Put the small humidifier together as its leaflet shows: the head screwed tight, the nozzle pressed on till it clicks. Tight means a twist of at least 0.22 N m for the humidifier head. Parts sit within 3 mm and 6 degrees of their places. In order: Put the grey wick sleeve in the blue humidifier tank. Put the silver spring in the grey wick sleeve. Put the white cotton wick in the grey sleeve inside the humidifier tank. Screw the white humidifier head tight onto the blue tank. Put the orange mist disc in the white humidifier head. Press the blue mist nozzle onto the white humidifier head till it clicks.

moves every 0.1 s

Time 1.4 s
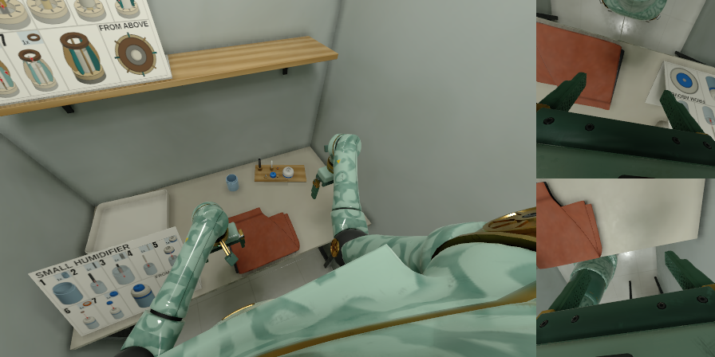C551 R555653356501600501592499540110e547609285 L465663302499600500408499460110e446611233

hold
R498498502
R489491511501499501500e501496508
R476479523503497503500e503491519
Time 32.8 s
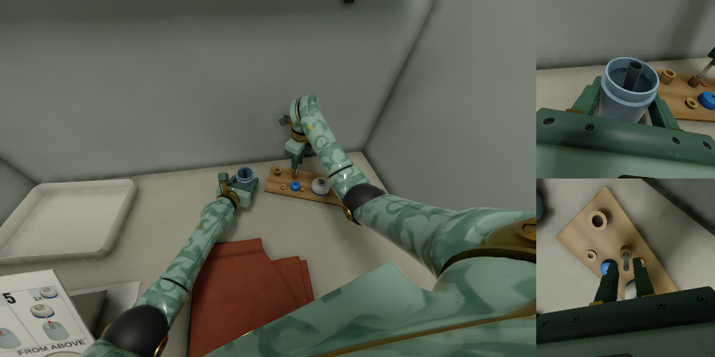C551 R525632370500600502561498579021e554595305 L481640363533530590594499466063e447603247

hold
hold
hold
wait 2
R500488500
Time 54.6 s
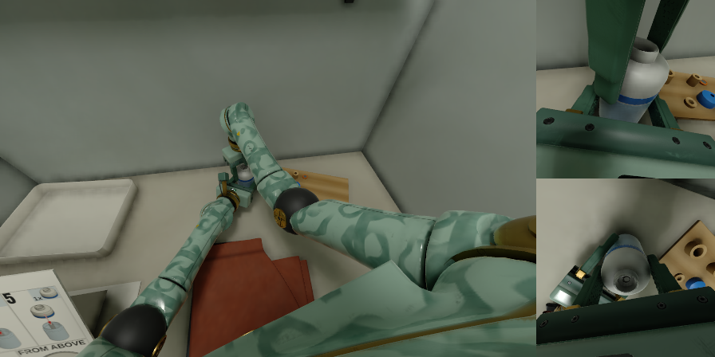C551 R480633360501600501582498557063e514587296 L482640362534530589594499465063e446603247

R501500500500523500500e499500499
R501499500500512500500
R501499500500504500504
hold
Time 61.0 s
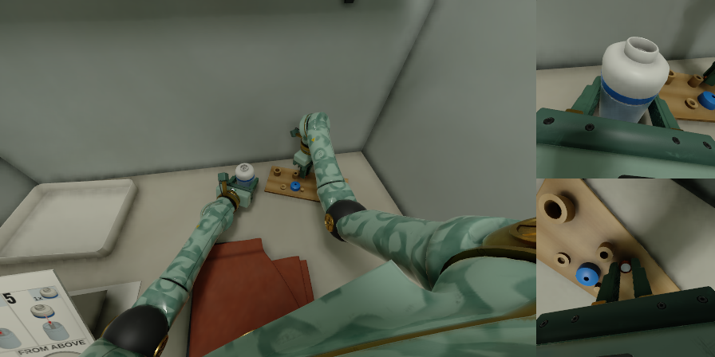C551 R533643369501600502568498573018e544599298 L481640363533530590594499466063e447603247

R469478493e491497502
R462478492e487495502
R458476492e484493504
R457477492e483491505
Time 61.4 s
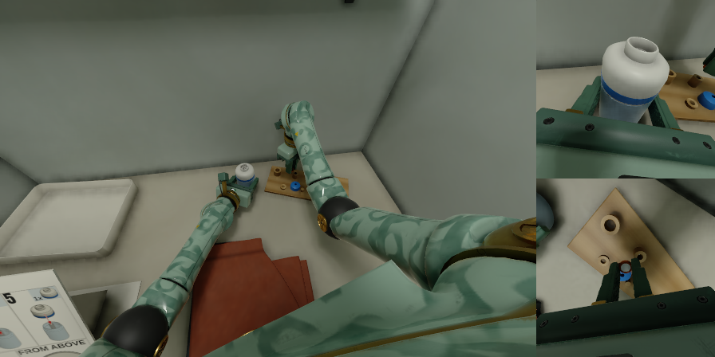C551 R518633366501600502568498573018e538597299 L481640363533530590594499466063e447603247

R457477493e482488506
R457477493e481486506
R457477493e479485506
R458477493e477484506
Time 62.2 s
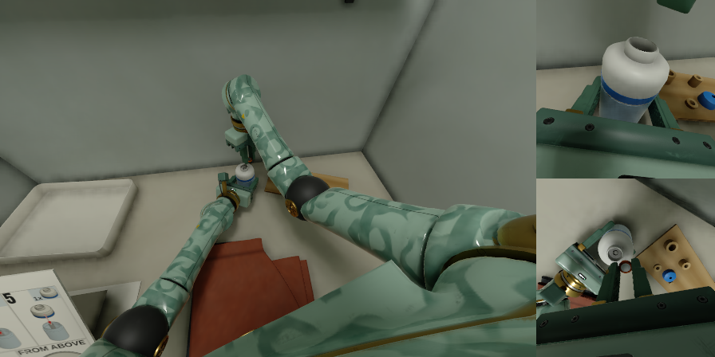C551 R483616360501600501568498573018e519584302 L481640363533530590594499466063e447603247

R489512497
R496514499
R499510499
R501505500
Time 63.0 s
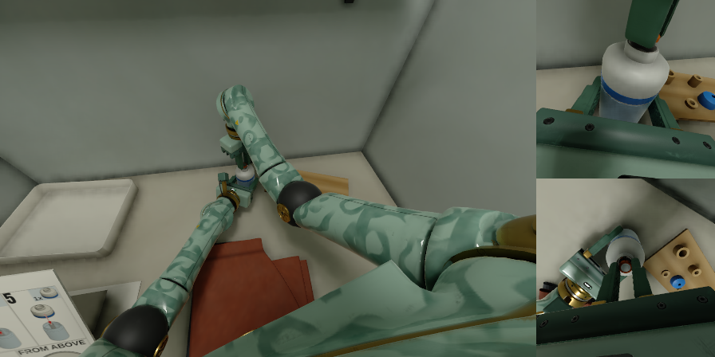C551 R480621359501600502568499573018e516585299 L481640363533530590594499466063e447603247

R499503500
R499504500
R500503500
R500501499
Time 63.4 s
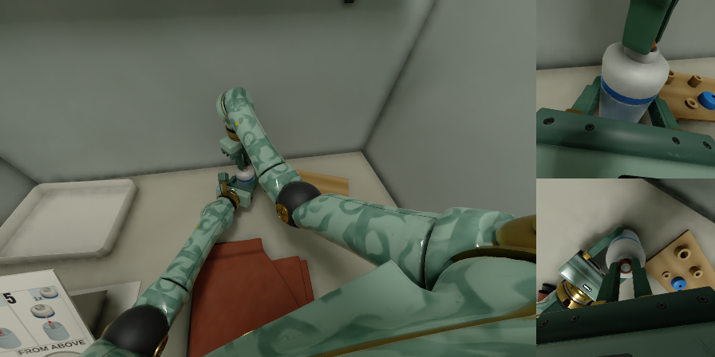C551 R480623360501600501568499573018e516585299 L481640363533530590594499466063e447603247

hold
hold
R500500500500500500534
hold
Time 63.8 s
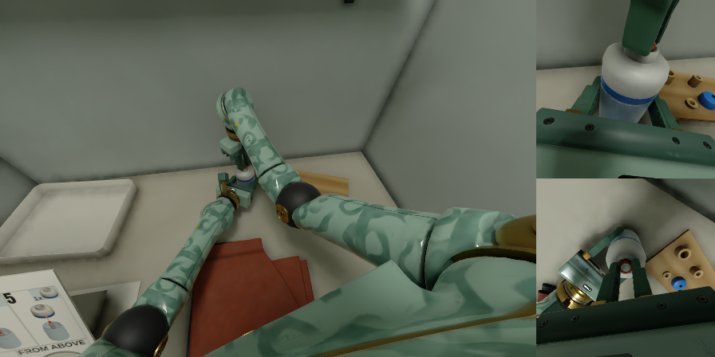C551 R480623359501600501568499573030e516585299 L481640363533530590594499466063e447603247

hold
hold
hold
hold
R503488500
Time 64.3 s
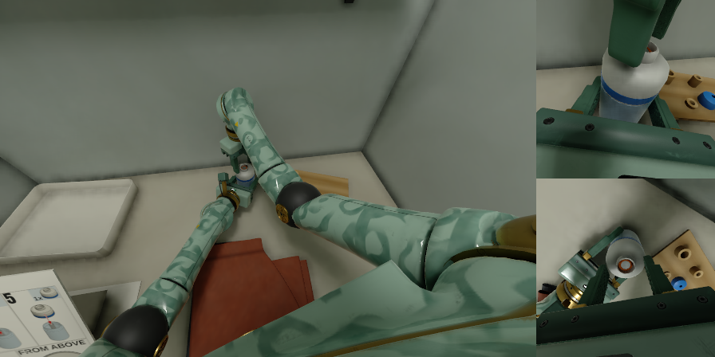C551 R480622359501600501568499573052e516585299 L481640363533530590594499466063e447603247

R507479499
R517485499
R529498499e528514506
R541509499e538521503
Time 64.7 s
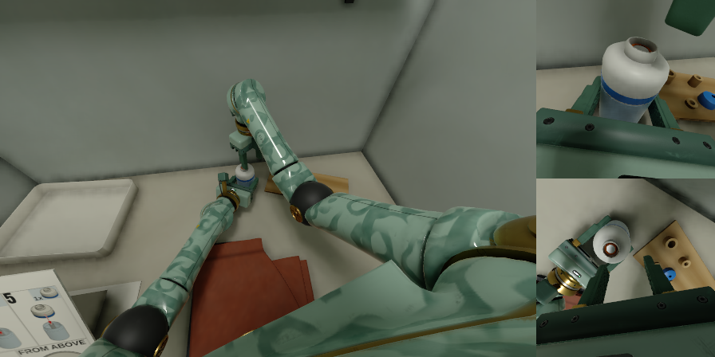C551 R489618359500600502568498573052e523588301 L481640363533530590594499466063e447603247

R548516498e542523499
R550519498e543521496
R550520498e540519493
R550519497
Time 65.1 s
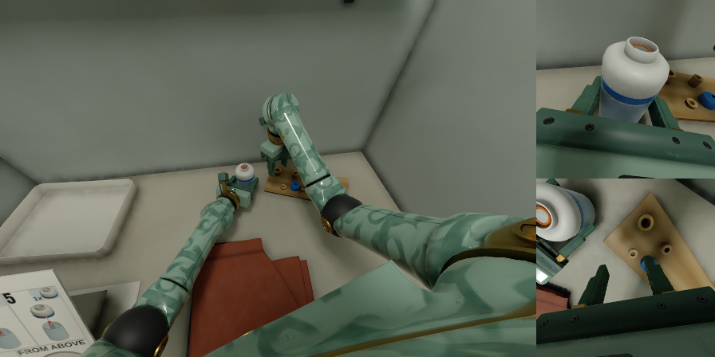C551 R511626358500600502568499573052e541597300 L481639362533530590594499466063e447603247

R547518497
R535517499
R522517499
R511514499
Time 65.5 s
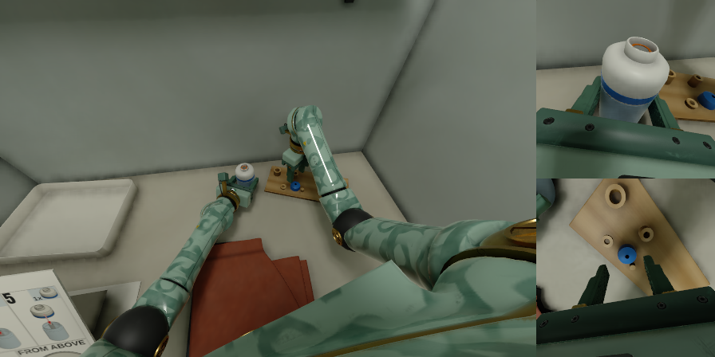C551 R524634358500600501568499573052e548603294 L481639362533530590594499466063e447603247

R504511499
R500506500
hold
hold
hold
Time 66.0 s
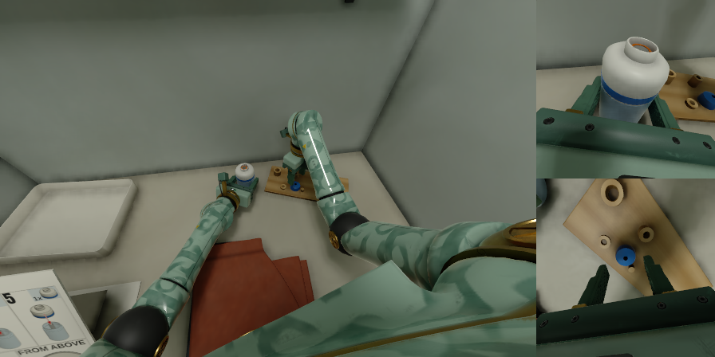C551 R524636358501600501568499573052e546604292 L481639363533530590594499466063e447603247

hold
hold
R501499500
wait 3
R500509499
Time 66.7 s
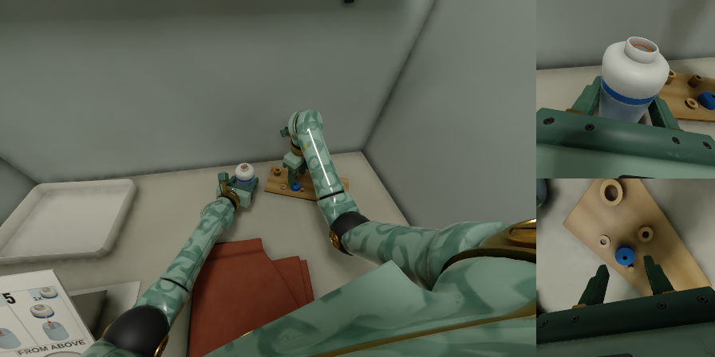C551 R525636358501600501568499573052e546604292 L481639362533530590594499466063e447603247

R500518499
R500520499e491503491
R500519500e493502493
R500515500e494502495
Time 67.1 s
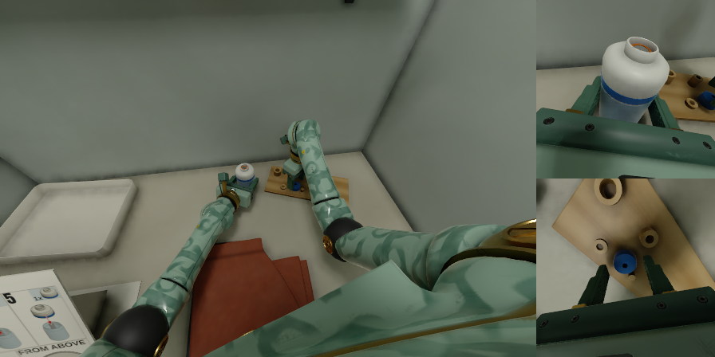C551 R525644358500600501568499573052e542605289 L481640363533530590594499466063e447603247

R500510500
hold
hold
hold
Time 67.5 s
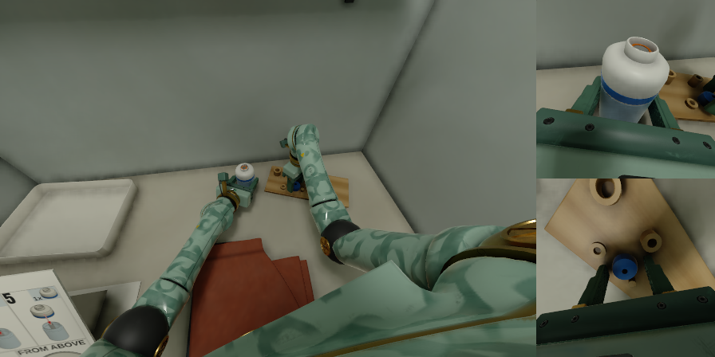C551 R525647358501600501568499573052e541605288 L481639362533530590594499466063e447603247

R500500499500500500460
R500500499500500500460
R500500500500500500463
hold
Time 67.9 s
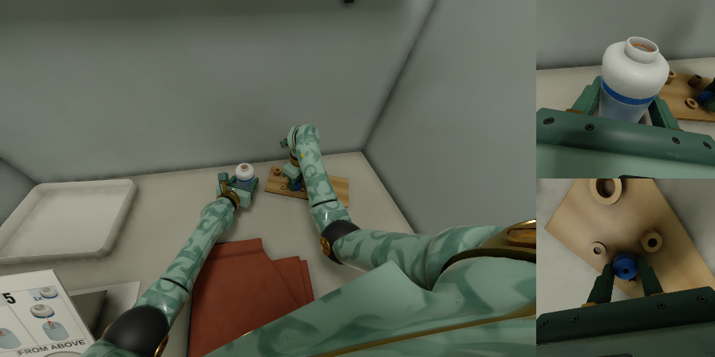C551 R525647357501600501568499573036e541605288 L481640363533530590594499466063e447603247

hold
hold
R498487500
R494475500
R483470500
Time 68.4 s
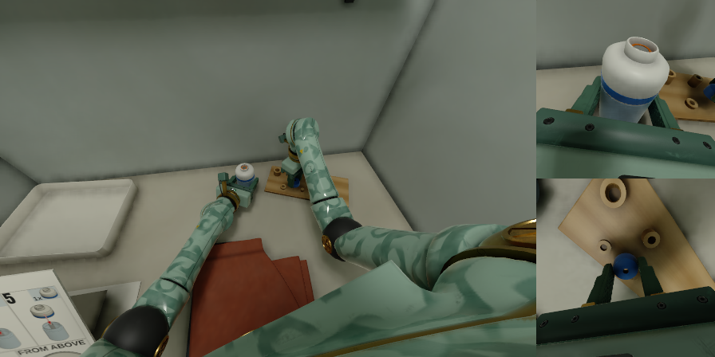C551 R522640357501600502568498573036e542605290 L481639363533530590594499466063e447603247

R472469500
R463471501e492486518
R458473501e486483518
R457475501e481482516
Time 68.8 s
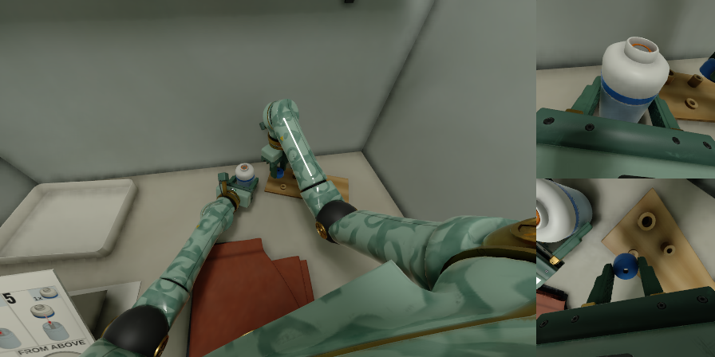C551 R506627358501600501568498573036e538599297 L481640363533530590594499466063e447603247

R457474501
R457474502
R458476502
R462480502
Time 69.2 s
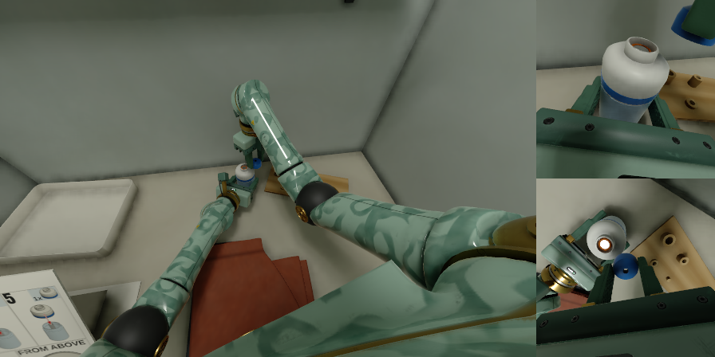C551 R487617359501600501568499573036e526589302 L481640363533530590594499466063e447603247

R469487502
R480500501
R489511501
R495513501
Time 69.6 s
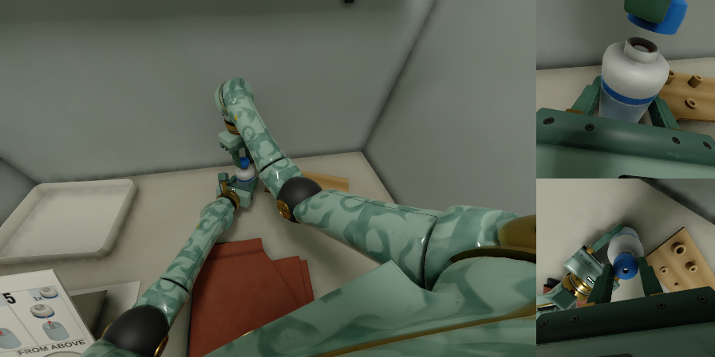C551 R479618359501600501568499573036e516584301 L481640363533530590594499466063e447603247

R499510501
R501506500
hold
hold
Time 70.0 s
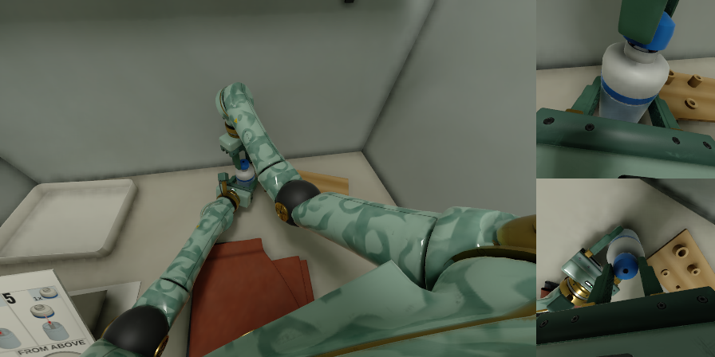C551 R480620360500600501568499573036e515584299 L481640363533530590594499466063e447603247

R500504500
R501508500
R501509499
R500508500
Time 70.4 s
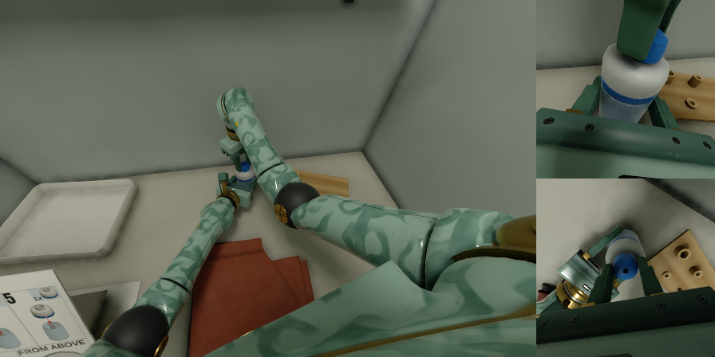C551 R480623359500600501568499573036e515585299 L481640363533530590594499466063e447603247

R500507500e502502499
R500508500e503503499
hold
R501507500
hold
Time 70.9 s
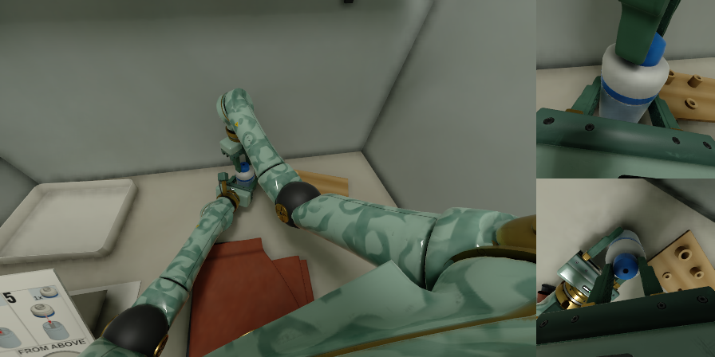C551 R479624360500600501568499573036e515585299 L481640363533530590594499466063e447603247

hold
R501505500
R500502500
R500500500
R500498499
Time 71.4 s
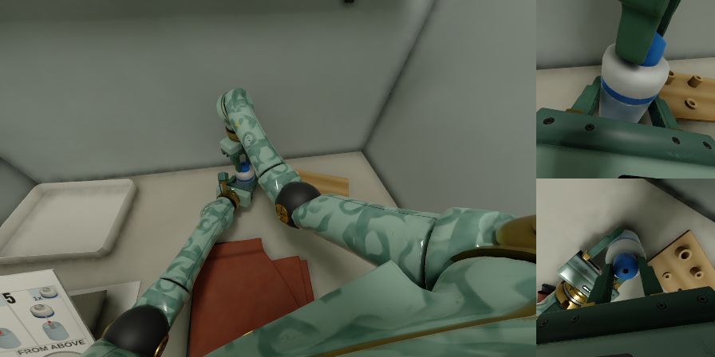C551 R479623360500600501568499573036e516585299 L481639363533530590594499466063e447603247

R500497499
hold
hold
R500498500500500500500
hold
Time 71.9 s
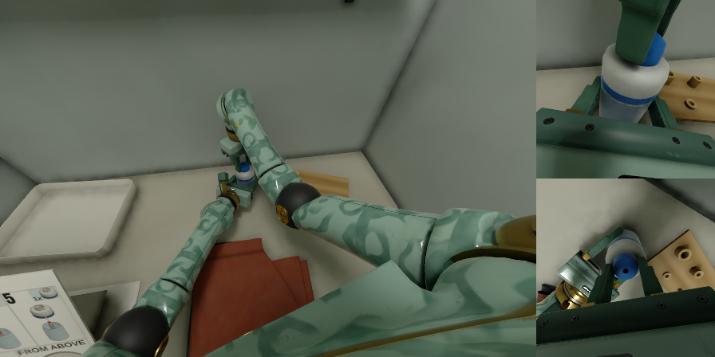C551 R480623359500600502568498573036e516585299 L481639362533530590594499466063e447603246

R500498500500500500518 L500501500499500500523
hold
L500500500500500500500
hold
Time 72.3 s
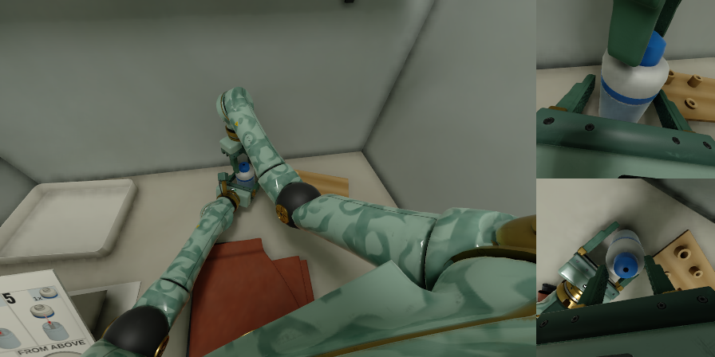C551 R480623359500600502568498573054e516585299 L481640362533530590594499466086e447603247

R500499499 L500499498
R500490500 L498496490
R500480501 L493493480
R500469501 L488491469
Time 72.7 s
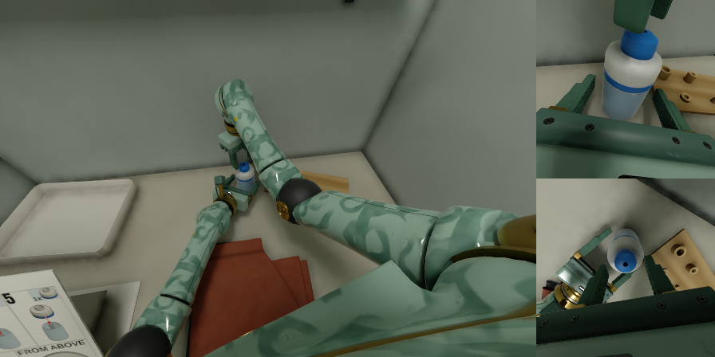C551 R479617360500600502568498573054e516584300 L479637356533530589594499466086e449607240

R498462502e513486521 L487489463e499519456
R497467503501500501500e530483532 L490490471e497512467
R501480500500500500500e537483532 L494493481
R505489497498500499500e525487520 L496495487
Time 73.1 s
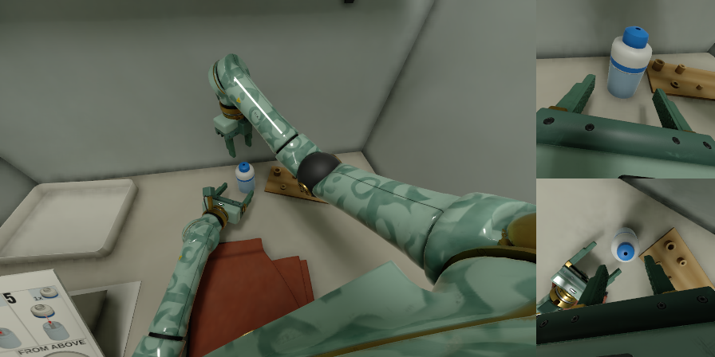C551 R479605360501600503568497573054e526577312 L475634345532530590594499466086e449613225

R503492497 L497496491
hold
hold
R501500501
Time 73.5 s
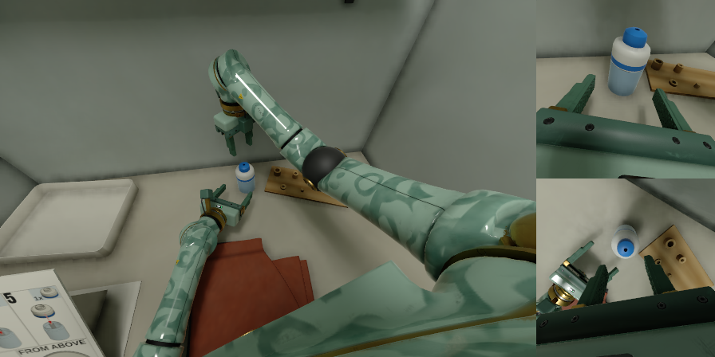C551 R479603360501600502568498573054e529576314 L475633343533530590594499466086e449614223

hold
hold
hold
hold
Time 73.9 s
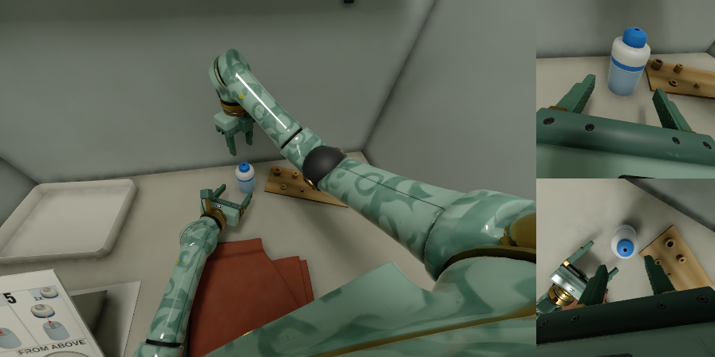C551 R480603360501600502568498573054e529575314 L475633343533530590594499466086e449614223

hold
hold
hold
hold
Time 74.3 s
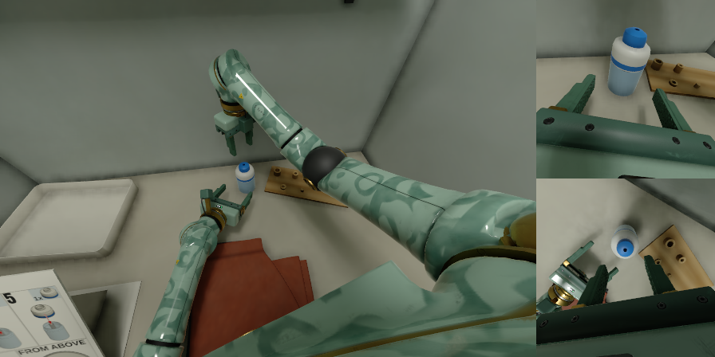C551 R480603360501600502568498573054e529575314 L475633343533530590594499466086e449614223

done
